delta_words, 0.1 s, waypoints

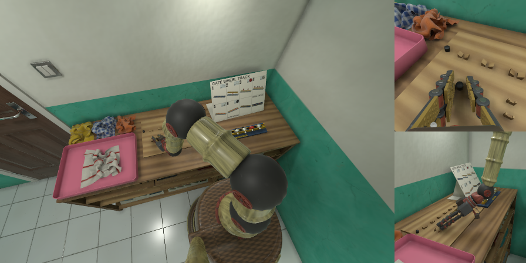R -271 894 493, -55 61 57, 72 0 69, 23. Base. Camera 933, 0 85 52, 100 0 0

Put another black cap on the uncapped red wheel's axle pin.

R up 1 tipaway 0 close 12 B500499500
